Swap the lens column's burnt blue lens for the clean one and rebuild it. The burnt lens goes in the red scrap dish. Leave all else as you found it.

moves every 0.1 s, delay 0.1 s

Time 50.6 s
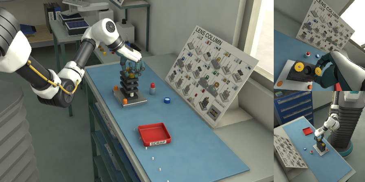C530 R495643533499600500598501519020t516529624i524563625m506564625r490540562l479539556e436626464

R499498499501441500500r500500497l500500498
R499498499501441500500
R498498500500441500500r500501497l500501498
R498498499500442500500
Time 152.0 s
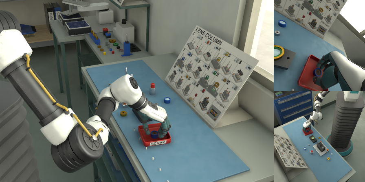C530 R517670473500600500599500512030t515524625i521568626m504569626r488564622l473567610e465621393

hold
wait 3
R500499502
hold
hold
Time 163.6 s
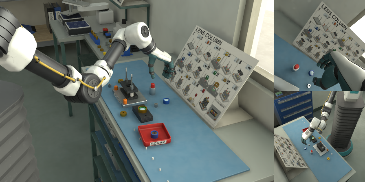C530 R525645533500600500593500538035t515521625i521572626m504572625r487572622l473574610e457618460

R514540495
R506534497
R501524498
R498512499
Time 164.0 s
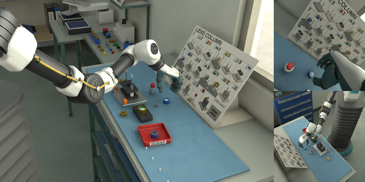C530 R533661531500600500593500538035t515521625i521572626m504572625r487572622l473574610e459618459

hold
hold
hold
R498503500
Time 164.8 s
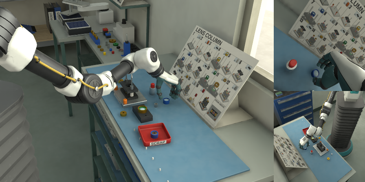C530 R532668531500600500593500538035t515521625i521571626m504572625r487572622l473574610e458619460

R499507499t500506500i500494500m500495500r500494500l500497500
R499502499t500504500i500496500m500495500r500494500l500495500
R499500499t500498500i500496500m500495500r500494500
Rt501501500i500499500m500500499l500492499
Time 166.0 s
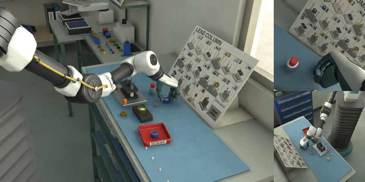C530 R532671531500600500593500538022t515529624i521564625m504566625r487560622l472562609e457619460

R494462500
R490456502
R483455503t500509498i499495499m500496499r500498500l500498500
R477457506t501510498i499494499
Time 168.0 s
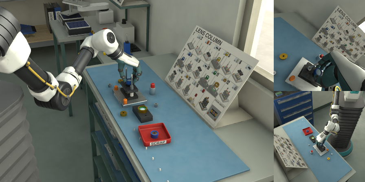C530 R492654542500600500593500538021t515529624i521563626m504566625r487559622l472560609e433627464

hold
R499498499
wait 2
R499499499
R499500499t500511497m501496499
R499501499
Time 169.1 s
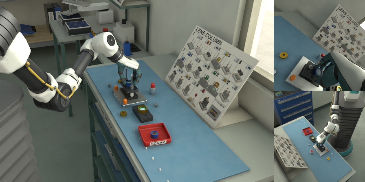C530 R492656541500600500593500538021t514529624i521563626m504566625r487559622l472560609e432628463

hold
hold
R499496499
R499494499
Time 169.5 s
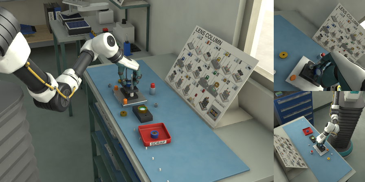C530 R492657541500600500593500537021t514529624i521563626m504566625r487559622l472560609e432628463

R499493500
R499493500
hold
R498497499
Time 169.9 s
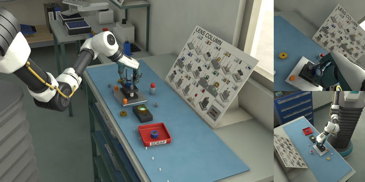C530 R492655541500600500593500537021t514529624i521563626m504566625r487559622l472560609e433627463

R498498499
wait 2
R498499499501500498500
R498500499502500497500
R498501499
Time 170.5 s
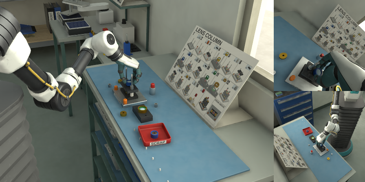C530 R492655541501600500593499537021t514529624i521563626m504566625r487559622l472560609e432628463

R499501499
R499502500
R499502500
hold
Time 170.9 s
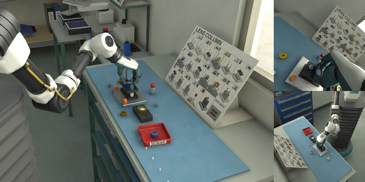C530 R492656541503600502593497537021t514529624i521563626m504566625r487559622l472560609e431628462

R499499499
hold
hold
Rt502510498i499493498
R498497499
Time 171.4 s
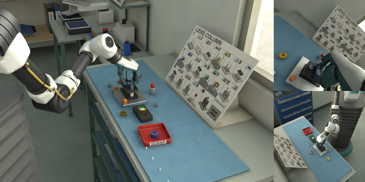C530 R492657541503600502593497537021t514529624i521563626m504566625r487559622l472560609e431628462

R498495499
R498494500t501509498i500494498
R499493500t500507498i500495498
R499494500
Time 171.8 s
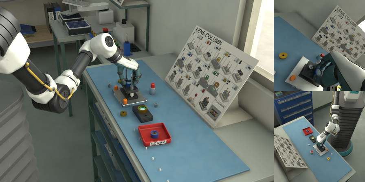C530 R492656541503600502593497537021t515529624i521563626m504566625r487559622l472560609e431628462

Rm500497499
R499497499t500508498
hold
hold
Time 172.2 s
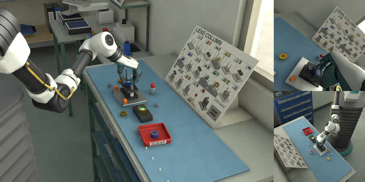C530 R492655541503600502593497537021t515528624i521563625m504566625r487559622l472560609e431628463

R500499500
R500500500
R500501500
R499502499
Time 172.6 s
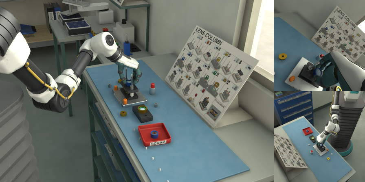C530 R492656542503600502593497537021t515528624i521563625m504566625r487559622l472560609e432628463

R499502499
R499502499
hold
hold
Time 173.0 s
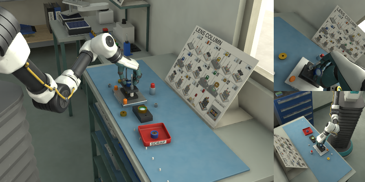C530 R492657542503600502593497537021t515528624i521563625m504565625r487559622l472560609e432628462

Rt500511497
Rt501512497i499495499m500497499
hold
R499499499
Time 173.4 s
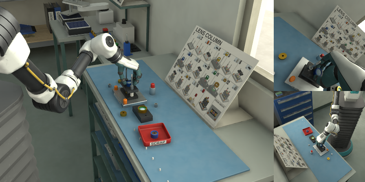C530 R493657542503600502593497537021t515528624i521563625m504565625r487559622l472560609e432628462

R499497499
R499496499
R499494500
R498493500t500509498
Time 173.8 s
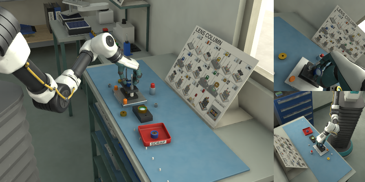C530 R493656541503600502593497537021t515529624i520563625m504566625r487559622l472560609e432628462

Rt500507498i500495499
R498497499
hold
hold
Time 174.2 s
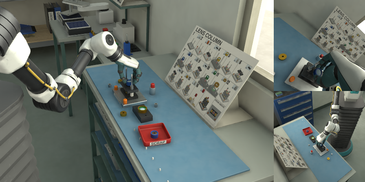C530 R492655542503600502593497537021t515528624i521563625m504566625r487559622l472560609e432628463

R499500499
R498501499
R498501499
R498501500
R498502500
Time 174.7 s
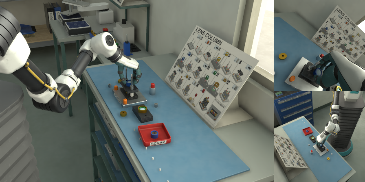C530 R492656541503600502593497537021t515528624i521563625m504566625r487559622l472560609e432628462

R498502499
hold
R499499499
hold
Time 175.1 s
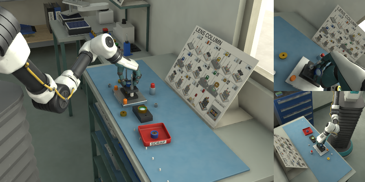C530 R492657541503600502593497537021t515528624i521563625m504566625r487559622l472560609e431628462

hold
Rt500504499i500498499m500499499
Rt499500500i500499500m500499500
Rt500498500i500502500m500502500r500502500l500502500
Rt500496500i500504500m500504500r500505500l500505500
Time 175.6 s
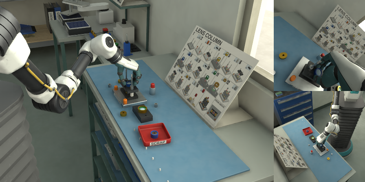C530 R492657541503600502593497537023t514527624i521564626m504566625r487559622l472560609e431628462

Rt500494500i500509500m500507500r500513500l499513500
Rm500505500r500511500l500511500
Rt501498500i500505500m500502500r500509500l500508500
Ri500501500l501503500
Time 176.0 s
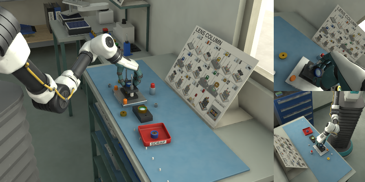C530 R492657541503600502593497537036t514521624i521572626m504572625r487570622l472572609e431628462

hold
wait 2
R499492500
R499484500
R499473500
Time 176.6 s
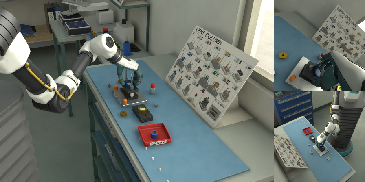C530 R492657541503600502593497537035t515522624i521572626m504572625r487573622l473574609e431628462

R499467499
R499464499
R499468497t500494500i500506500m500506500r500505500l500506500
R502475490t500487500i500512500m500513500r500512500l501510500
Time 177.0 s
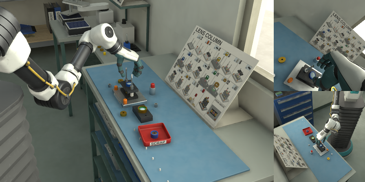C530 R492645541503600502593497537035t515522624i521572626m504572625r487573622l473574609e432626465

R507485480
R513495465m500507500
R518501455499500501500l499503500
R519508450l499503500
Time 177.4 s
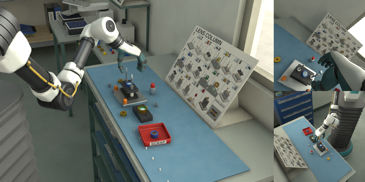C530 R495639534503600502593497537059t515510624i521584626m504584625r487584622l473584609e436628461

R519514451499500501500
R517523455
R514528462499500501500
R509532473
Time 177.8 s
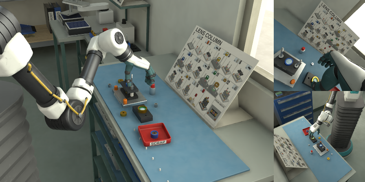C530 R503645515502600501593498537061t515509624i521584626m504584625r487585622l472587609e447633441

R506533482
R503528491
R501520496
R499510500500500500500
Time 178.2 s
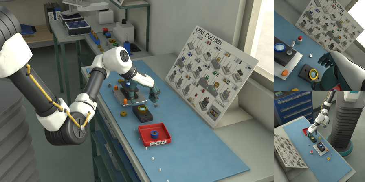C530 R506658506501600500593499537061t515509624i521584626m504584625r487585622l472587609e450634428

hold
hold
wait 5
R499503501
R499509501
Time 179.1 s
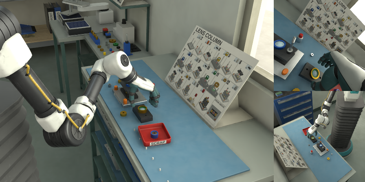C530 R506661506500600500593500537061t515509624i521584626m504584625r487585622l472587609e449634427

R499516500
R499519499t500506500i500496500m500495500r500495500l500495500
R499517500
R499511500t500506500i500495500m500495500r500495499l500495500
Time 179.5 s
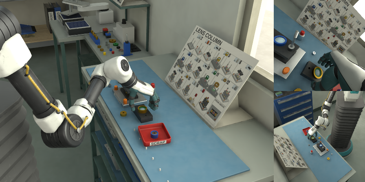C530 R506667506500600500593500537059t515510624i521583626m504584625r487584622l472586609e447635427

R499505500t500504500i500495500m500495500r500495500l500495500
Rt500504500i500495500m500495500r500495500l500495500
Rt500499500i500495500m500495500r500495500l500495500
Rt500504500i500498500m500499500r500499500l500496500
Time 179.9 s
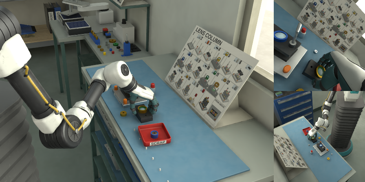C530 R507670507500600500593500537048t515515624i521577626m504577625r487577622l472578609e446636427

Rt501514498i500494499m500498499r501498500
Rt501524496i500491498m500497499r501498499
Rt501524495i500489498m500495499r500497499
R499497500t501524495i500487498m500493499l500498500
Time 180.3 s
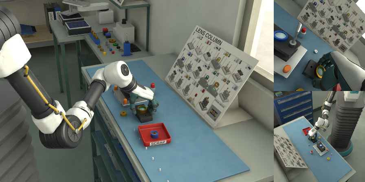C530 R506670506500600500593500537045t516516624i521576625m504577625r488576622l472574609e446636427

R499493500
R500484500
R500473501
R499464501500500500500
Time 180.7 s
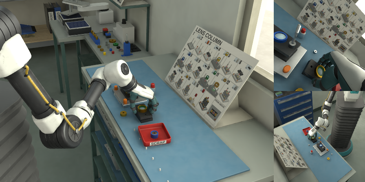C530 R506668506500600500593500537045t516517624i521576626m504576625r487576621l472573609e447635427

R497458503
R495456507
R494456513
R491458521
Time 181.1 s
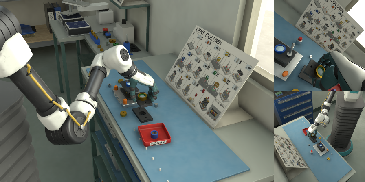C530 R506654508500600500593500537045t516517624i521576626m504576625r487576621l472573609e450634430

R488463527
R484468535
R482474541
R480481544t499523495m501493498r501497500
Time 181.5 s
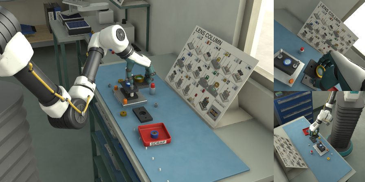C530 R502640518500600500593500537045t516517624i521576626m504576625r487576621l472573609e447631447

R479488545
R481496541
R485503533
R490508521501499500500
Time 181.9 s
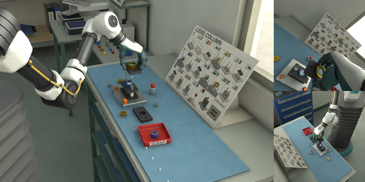C530 R495635536500600500593500537045t515517624i521576626m504576625r488577622l472573609e437625465

R494509510
R497506502
R499502499
R499499499
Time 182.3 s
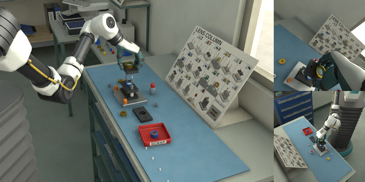C530 R492639542500600500593500538045t515517624i521576626m504576625r488577622l472573609e434624468

hold
hold
R498498499t501523495
R498499498
R498501498
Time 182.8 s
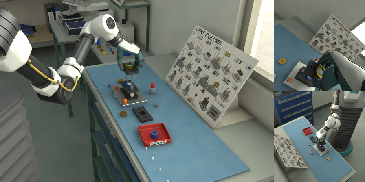C530 R492639542500600500593500538045t515517624i521576626m504576625r488577622l472573609e434624468

R499502499
R499503499
R499502499
R499501499
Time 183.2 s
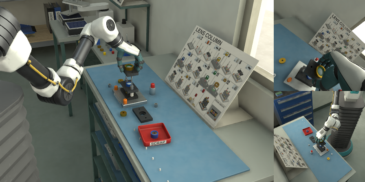C530 R492641541500600500593500538045t515517624i521576626m504576625r488577622l472573609e434624467

hold
hold
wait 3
R498497499t502524495r500496499
hold
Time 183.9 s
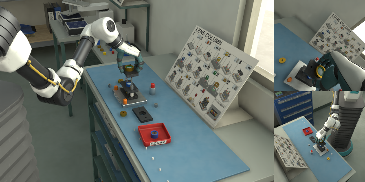C530 R492642541500600500593500538045t515517624i521576626m504576625r488577622l472573609e434625467

hold
hold
R499511499
R499522499
